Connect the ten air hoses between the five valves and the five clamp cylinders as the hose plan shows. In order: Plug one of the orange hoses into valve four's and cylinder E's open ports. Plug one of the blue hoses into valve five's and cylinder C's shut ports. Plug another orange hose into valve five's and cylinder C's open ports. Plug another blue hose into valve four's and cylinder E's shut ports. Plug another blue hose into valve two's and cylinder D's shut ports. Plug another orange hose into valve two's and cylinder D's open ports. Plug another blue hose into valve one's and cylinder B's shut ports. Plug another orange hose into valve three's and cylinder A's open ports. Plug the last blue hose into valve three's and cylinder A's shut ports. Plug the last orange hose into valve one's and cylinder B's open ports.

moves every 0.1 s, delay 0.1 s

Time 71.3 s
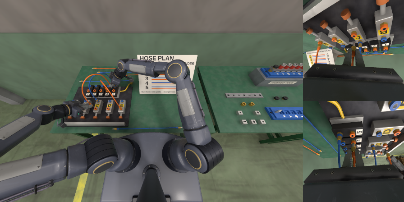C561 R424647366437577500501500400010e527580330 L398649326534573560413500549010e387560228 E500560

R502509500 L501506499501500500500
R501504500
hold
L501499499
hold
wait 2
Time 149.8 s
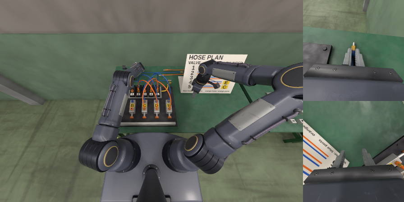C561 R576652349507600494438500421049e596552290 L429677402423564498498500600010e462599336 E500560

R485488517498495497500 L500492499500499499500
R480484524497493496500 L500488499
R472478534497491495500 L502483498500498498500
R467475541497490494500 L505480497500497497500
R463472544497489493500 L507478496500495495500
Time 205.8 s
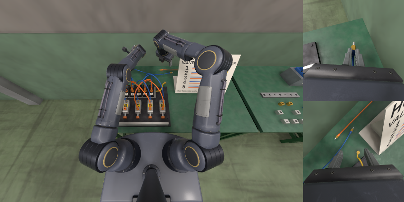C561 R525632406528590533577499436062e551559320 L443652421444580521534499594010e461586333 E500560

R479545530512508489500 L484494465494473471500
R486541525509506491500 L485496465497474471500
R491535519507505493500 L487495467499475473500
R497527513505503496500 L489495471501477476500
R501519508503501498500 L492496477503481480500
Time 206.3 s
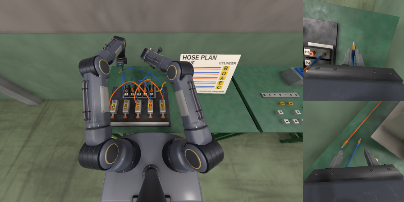C561 R517653420546578543568500427062e529580330 L436649404484599499489500599010e440575329 E500560

R503511504 L495497483503487486500
R503506501 L497498489502492491500
R502502500500500500500 L499499494501496495500
hold
hold
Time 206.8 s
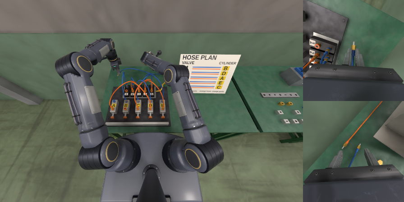C561 R518657422547577543568500427062e527586331 L433649398504600501471500596010e427567322 E500560

hold
hold
hold
R502499498
L502499499
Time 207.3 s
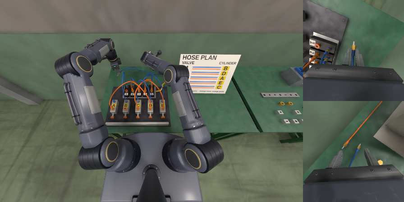C561 R518657422547577543568500427062e527586331 L433649398504600501471500596010e427567322 E500560

hold
hold
hold
R503503499500500500473
R505507500499501501500
R508513501499501502500
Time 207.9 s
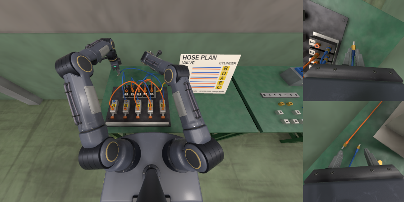C561 R518658422547577544568500427062e527586331 L434649399504600501471500596010e428567322 E500560

R510518502498501502500
R512522501498501502500
R512523502498502503500
R511521502498502503500
R509519501
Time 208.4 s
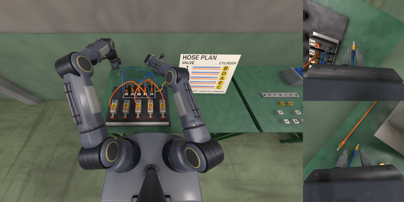C561 R523667423546580540566500425035e530592334 L433649398504600501471500596010e427567322 E500560

R507515501
R504512500500500501500
R502507500
R502505499
R501502499
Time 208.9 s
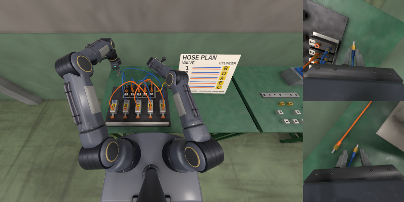C561 R526675424544581538565500424035e531598335 L433649398504600501471500596010e427567322 E500560

hold
hold
R501499498500500500465
hold
R501499499
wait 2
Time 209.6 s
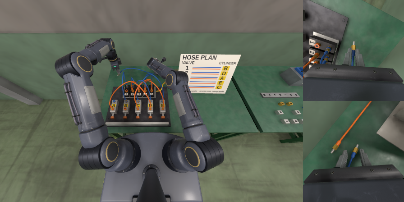C561 R526676424544581538565500424035e531599335 L433649398504600501471500596010e427567322 E500560

hold
hold
hold
hold
hold
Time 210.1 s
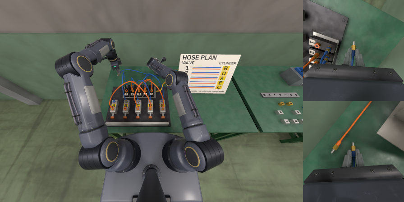C561 R526676424544581538565500424011e531599335 L433649398504600501471500596010e427567322 E500560

hold
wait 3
R501495498 L501496499
R500491498 L502492499500500501500
R498483496500500501500 L502486498
R496477492498499502500 L502482497500500501500
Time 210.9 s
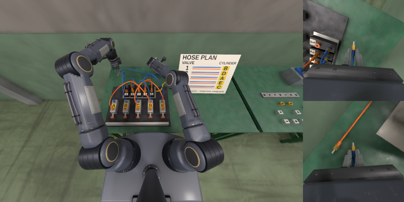C561 R526674424544581538565500424010e531598335 L434647398503600501471500596010e428566322 E500560

R492465487497499503500 L500477494499501501500
R487458482496499505500e510468493 L499473492
R482450476494499507500e512464490 L496470490500502500500
R480447471493498508500e512463488 L495470487501502498500
R477444468492498508500e509465486 L493471485501502497500
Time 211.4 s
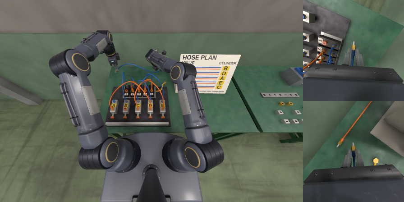C561 R521657418538586534566500425010e535582332 L433636396502600500473500596010e428561318 E500560

R476446468491498509500 L492472483500502497500
R471447467490498510500 L493472479501502497500
R469452467489498511500 L495475472501502496500
R464458466487499513500 L495477463501501494500
R459461466486499515500 L496478455501500492500
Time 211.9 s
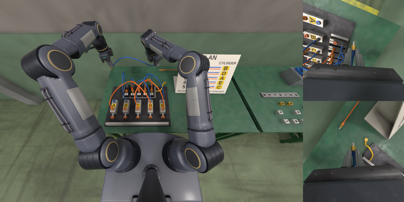C561 R507630402522595521569500428010e538566324 L429622386508600502476500597010e423551307 E500560

R454469465484499516500 L497480446502499491500
R451474465483499517500 L499483440502499490500
R455485468482499517500 L499489440502499489500
R461495472482499518500 L500497444503499487500
R472511479483500518500 L501509455503499485500
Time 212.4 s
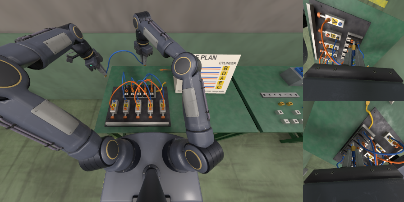C561 R483614385494600493571500429010e531569325 L428613360524597507475499597010e416538279 E500560

R481524484483500517500 L502521464504499483500
R490537491483500517500 L502535475504499481500
R497546495484500515500 L501544485505499480500
R501548498487501514500 L501548493505500481500
R502544498489500512500 L502547496505500484500
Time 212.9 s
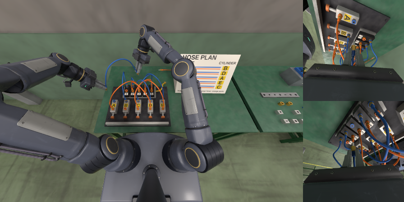C561 R474628378466587465571499430010e535582332 L428627343552584514474500596010e412537270 E500560

R502536498492500509500 L502541497504500487500
R502532498494500506500 L502536497503500490500
R501523499496500504500 L501526498502500494500
R501517498497500503500 L501518498501500497500
R501512498 L501512499501500498500
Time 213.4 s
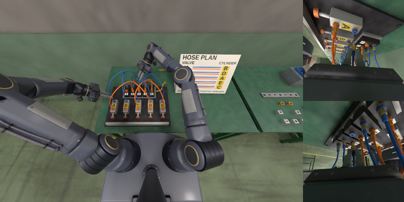C561 R474647378454575453571500430010e539596337 L429647342569569519474500596010e401547281 E500560

R502507499 L501507499
R501503499 L501503499
hold
R501499498
hold
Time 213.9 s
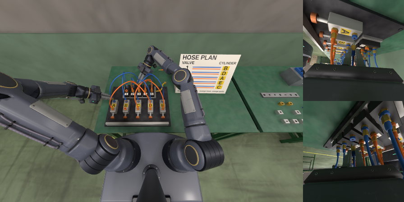C561 R474651378453574452571500430010e539599337 L429651342571568519474500596010e399550283 E500560

hold
R501501499500500501500 L501501499500500499500
R501503499499500501500 L501503500
R501506499 L501506500501500499500
R501507498 L501507499
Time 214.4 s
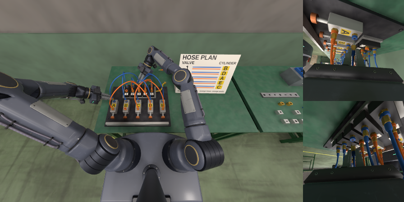C561 R474652378452573452571500430010e539600337 L429652342571567519474501596010e398550284 E500560

R501508498 L501508499
R502509499 L501509499
R501510499 L501510499
R501513499 L501512499
R501515499 L501512499
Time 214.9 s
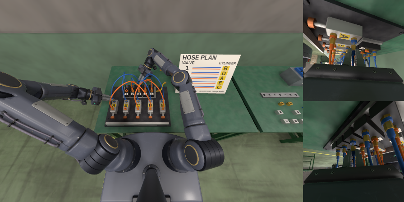C561 R474656378452573451571500430010e538603338 L429656343572567520474500596010e396553286 E500560

R501516499 L501514499
R501518499 L501514499
R501515499
R501515499501500498500
hold
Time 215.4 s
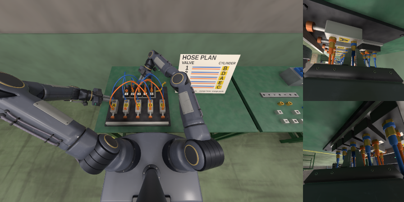C561 R474658379450571451571501430010e537606339 L428658344573565520474499596010e394556289 E500560

hold
R501508499501500497514 L501505499498500502514
R501503499 L502502499
R501501499
L501501499
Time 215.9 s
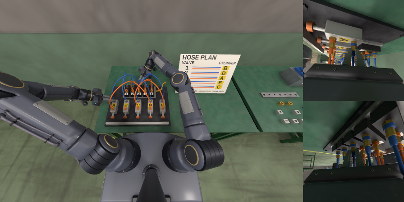C561 R474658379450571451571500429010e538605338 L428658343573565520474500597010e395555288 E500560

R502498500502500498500 L499497498499500503500
R505492501504500497500 L496492496499500505500
R507487503506500495500 L493487496499500507500
R508482506507500493500 L489482497498500509500
R507472507509500491500 L486474497497500513500
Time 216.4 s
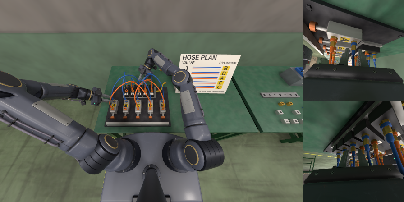C561 R476656379454576454571500429024e539600337 L427656342569570519474500596024e398552285 E500560

R506463507512500488500 L484466498496500516500
R504456504514500486500 L486459500495499518500
R501450502515500485500 L487455503494496519500
R498446499516500485500 L491456507494491518500
R497445498515502485500 L494461510494486516500
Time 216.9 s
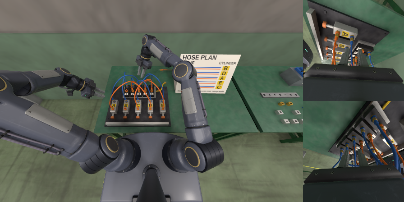C561 R477637382472592472571500429024e536582332 L419638342546588514471500596024e410539274 E500560

R501449496512506486500e486472481 L498470514494480513500
R507456494510512489500 L501478517494474511500
R514464491506518492500 L504484519494469508500
R520471489503524495500 L506488519494466506500
R525480487500529499500 L506491519494465505500
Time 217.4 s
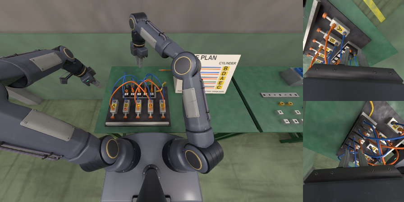C561 R479613381492599494558500419024e532565323 L418624350519597515437500578024e417535270 E500560

R530484485500534502500 L506491521494464505500
R532487485499536504500 L507490521493464504500
R532486484499536504500 L507490520493463503500
R531487485499536504500 L506491520493463502500
R530487484500536504500 L506491521492464501500
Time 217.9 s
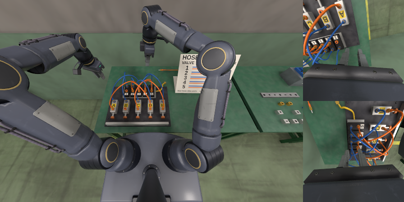C561 R493604374487599500503500400024e549550312 L420619361503599510403500525024e421536280 E500560

R531487485501537504500 L507491522492464500500
R529487485501535504500 L507491521493465499500
R526489487501530503500 L506491520493466498500
R521491489501525502500 L505491519494468497500
R516493492501520501500 L504493517495471497500
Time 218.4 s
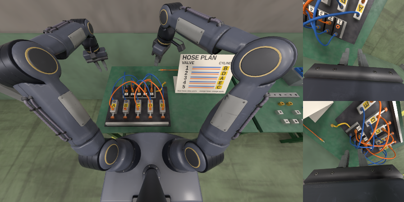C561 R508598367483598511445500417024e562539296 L423615372501600497407500463024e427542297 E500560

R511494493501514501500 L504494514496477497500
R507496495501508500500 L503496510497484498500
L502497506498490499500
L501498502500495499500
hold
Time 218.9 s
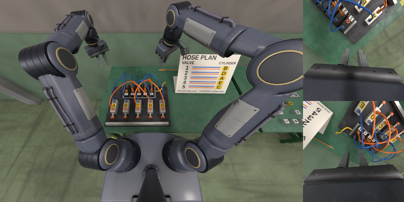C561 R513596364485598516427500431024e565536289 L425612379508599491427499432024e430548307 E500560

hold
L501499499500500500500
hold
hold
hold
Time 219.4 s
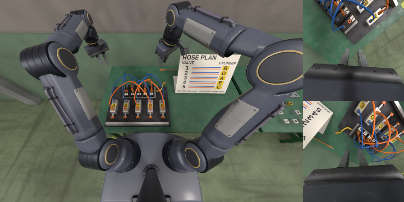C561 R513596364485598516428500431024e564536289 L425612380508599491428500430024e430548307 E500560

hold
B500498495
B499491481
B499482462
B498476449
B498474444
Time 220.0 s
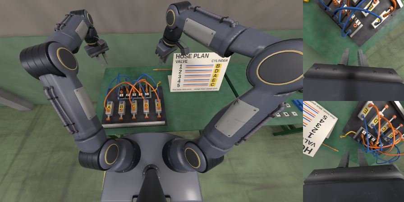C561 R513596364485598516428501431024e563536290 L425612380509599491428500430024e428548305 E500560

B498476448
B499482461
B499492481
hold
hold
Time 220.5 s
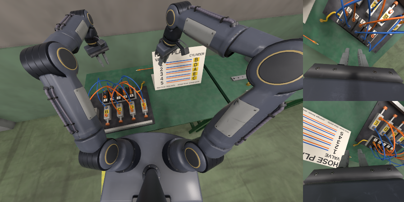C561 R512596364485598516428500431024e563536289 L424612379508599491428500430024e429548307 E500560

hold
hold
hold
hold
hold
R505500496500503500500 L502503504499497499500
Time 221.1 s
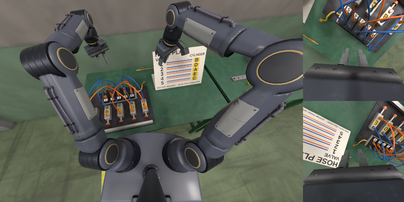C561 R513596364485598516428500431024e564536289 L425612380508599491428500430024e430548307 E500560

R511500492500508500500 L505507510498492497500
R520501484499513500500 L511513516496486495500
R529501475499518500500 L516518520495481493500
R539501466499524499500 L521525526494475490500
R547501459498529499518 L525530532493469487518
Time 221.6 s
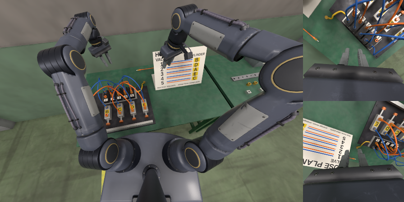C561 R520597359488598517417500444024e568534281 L429617386517598488442500419024e430556315 E500560

R548501458497530499500 L527533536494465485500
R546502460497529499500 L528535537496464484500
R539501466498524499500 L528535538499464484500
R531501473498519500500 L528534538501464484500
R520500482498513500500 L528534539504463483500
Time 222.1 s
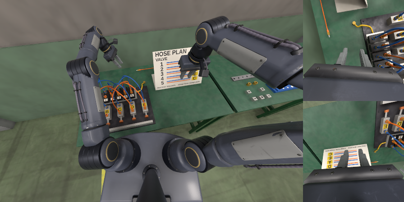C561 R543598339498598518400500491036e577532258 L442634405546589498498499400042e429576328 E500560

R512500489499507500500 L527534539506463483500
R505500495500503499500 L525533538507465485500
L524534535508467487500
L521533530508472490500
L517531524507479493500
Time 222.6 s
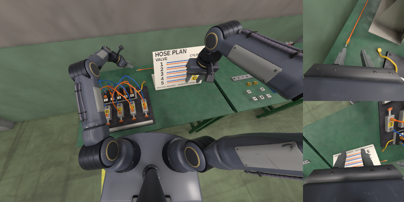C561 R549598334501599517400500504042e578532252 L456652425557572539557499418042e427580330 E500560

L513526518505486496500
L509521512503491498500
L506514507
L503509503
L501504501
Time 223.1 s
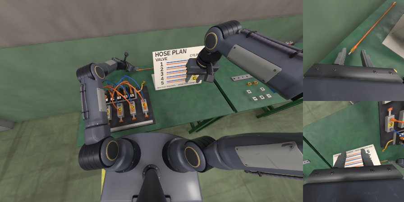C561 R549598334501599517400500504042e578532252 L462665434552565556574499433042e429588333 E500560

hold
L500499499501500500500
hold
hold
hold
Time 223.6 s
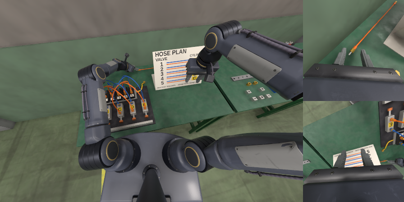C561 R549598334501599517400500504042e578532252 L463667434551564557574500433042e429589333 E500560

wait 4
L502503501500499500500
L504507504
L507512508500498500500
L508515510
L507516508
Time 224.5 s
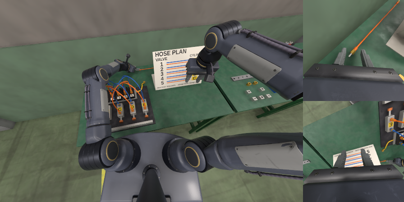C561 R549598334501599517400500504042e578532252 L465670437550564558576500435042e431592335 E500560

L505515506500499500500
L502510503
L501506501
L500502499
hold
